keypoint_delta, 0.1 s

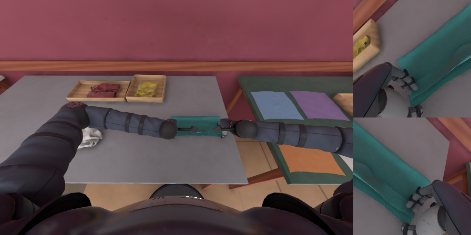R 244 582 312, 0 100 -6, -3 6 100, 28, tips 15 25 125, 23 68 125, 6 68 125, -10 40 66, -22 39 60. L -17 582 310, 0 100 -6, 0 -6 -100, 27, tips 15 -26 125, 23 -68 125, 6 -68 125, -10 -40 66, -21 -39 60. Base. Head 0 54. Camera 603, 0 81 58, 100 0 0

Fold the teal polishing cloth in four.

R501500492500500494500501503t500500500i501500501m500500500r500500500l500500500 L500500492500499494500500503t500500499i501499501m500500500r500500500l500500500 B500500500
